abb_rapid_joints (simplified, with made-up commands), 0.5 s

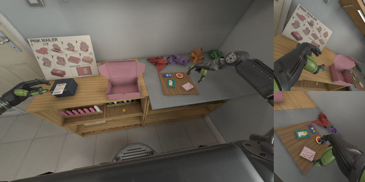R joints 39 75 -33 88 88 -60 -16, 497 -464 110, 0 0 -100, 94 34 0, 75, tips 15 2 124, 23 92 125, 6 92 125, -10 40 66, -21 39 59. L joints -14 59 26 95 123 -49 17, 461 406 190, 29 -92 -26, -95 -30 0, 41, tips 15 -19 124, 23 -75 125, 6 -75 125, -10 -41 66, -21 -39 60. Torso joints 361. Base. Head -8 52. Camera 95 -11 542, 61 -9 -79, -14 -99 0
T_ROB_R: MoveAbsJ [39.2,75.3,-33.4,87.7,87.8,-60.3,-15.8], v10, fine, tool0;
T_ROB_R: g_MoveTo 74.7;
T_ROB_R: Set_thumb [14.9,2.1,124.2];
T_ROB_R: Set_index [23.4,91.7,125.1];
T_ROB_R: Set_middle [6.0,91.8,125.3];
T_ROB_R: Set_ring [-9.8,40.0,66.1];
T_ROB_R: Set_little [-21.0,39.0,59.3];
T_ROB_L: MoveAbsJ [-14.0,58.6,26.1,95.0,123.3,-48.8,17.2], v10, fine, tool0;
T_ROB_L: g_MoveTo 41.1;
T_ROB_L: Set_thumb [15.3,-18.8,124.0];
T_ROB_L: Set_index [23.5,-74.8,125.2];
T_ROB_L: Set_middle [6.0,-74.9,125.4];
T_ROB_L: Set_ring [-9.6,-40.5,66.1];
T_ROB_L: Set_little [-21.1,-38.9,59.6];
Set_torso [360.6];
Set_base [0.0,0.0,0.0];
Set_head [-8.1,51.9];

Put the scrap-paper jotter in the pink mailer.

T_ROB_R: MoveAbsJ [33.3,74.0,-34.8,86.7,87.3,-53.2,-17.9], v150, fine, tool0;
T_ROB_R: g_MoveTo 74.6;
T_ROB_R: Set_thumb [14.7,2.3,124.1];
T_ROB_R: Set_index [23.4,91.9,125.1];
T_ROB_R: Set_middle [6.0,92.0,125.4];
T_ROB_R: Set_ring [-9.8,40.2,65.5];
T_ROB_R: Set_little [-20.7,39.0,59.2];
T_ROB_L: MoveAbsJ [-14.0,58.6,26.2,95.0,123.3,-48.8,17.0], v10, fine, tool0;
T_ROB_L: Set_thumb [14.6,-19.1,124.0];
T_ROB_L: Set_index [23.4,-74.9,125.2];
T_ROB_L: Set_middle [6.0,-75.0,125.3];
T_ROB_L: Set_ring [-9.6,-40.8,65.9];
T_ROB_L: Set_little [-20.9,-38.8,59.7];
